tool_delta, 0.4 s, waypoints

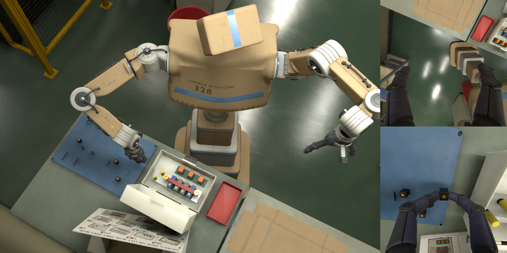R -263 1645 614, 1 100 0, 93 -1 -36, 11, tips 0 -14 144, 0 14 145. L 447 1201 472, 0 100 0, -100 0 8, 126, tips 0 75 146, 0 -74 147. Base. Camera 1718, -1 90 43, 100 1 0

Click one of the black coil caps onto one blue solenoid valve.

R478583434501501451489t500523488i500466480 L500499500500500500500 B500500500
